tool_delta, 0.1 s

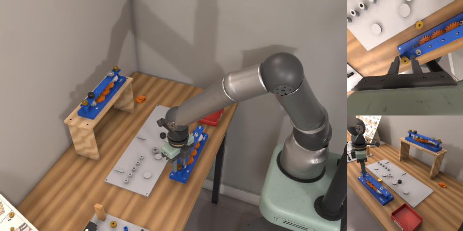R 2 959 792, 0 100 1, 71 -1 70, 31. Camera 1025, -1 67 74, 100 2 0

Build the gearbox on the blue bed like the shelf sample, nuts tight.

R500500499500500499500
